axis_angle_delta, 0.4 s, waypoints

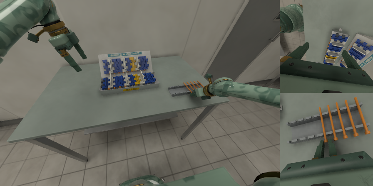R 516 -462 877, 57 1 -82, 0 -100 0, 15. L 617 175 1128, 0 -21 -98, 100 0 0, 110. Base. Head -11 46. Camera 158 -16 1342, 68 -14 -72, -20 -98 0

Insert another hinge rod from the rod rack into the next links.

right position: 0.0 0.0 1.0; rotation: 0.88 -0.30 0.36 0.3; gripper: 0.0
left position: -0.1 0.0 -0.1; rotation: 0.03 0.02 -1.00 0.9
base: 0.0 0.0 0.0
head: 0.1 0.0
